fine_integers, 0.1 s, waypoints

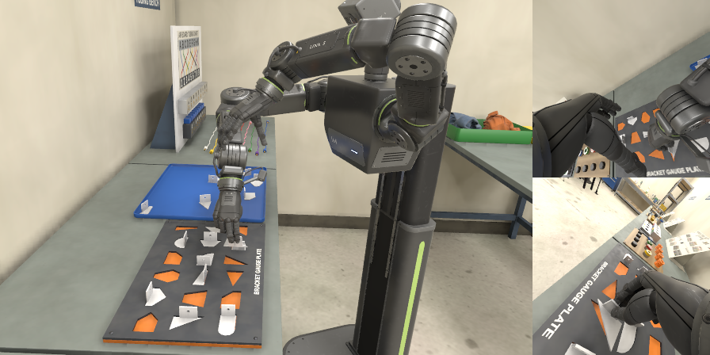R 475 109 79, -7 -4 -100, 39 92 -7, 0, tips 13 34 105, 20 45 105, 6 44 106, -8 35 47, -18 35 43. L 459 119 324, 0 0 -100, -100 0 0, 81, tips 13 10 103, 18 -89 104, 3 -90 105, -11 -90 102, -24 -88 86. Base. Camera 705 960 571, -32 -88 -35, -94 33 4
47470,10930,7931,-6250,-30181,859,0,1319,3356,10475,2003,4520,10533,576,4368,10603,-800,3523,4739,-1819,3471,4273,45938,11851,32366,22229,-22161,-15,8060,1261,1034,10330,1774,-8904,10425,332,-8954,10525,-1055,-9011,10210,-2366,-8788,8574,0,0,0

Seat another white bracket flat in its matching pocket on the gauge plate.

47425,12834,5430,-6032,-30291,733,100,1396,4758,9965,1803,3920,10279,467,3558,10193,-810,3446,4799,-1767,3379,4367,45938,11854,32392,22236,-22172,-7,8060,1261,1034,10330,1774,-8904,10425,332,-8954,10525,-1055,-9011,10210,-2366,-8788,8574,0,1,1
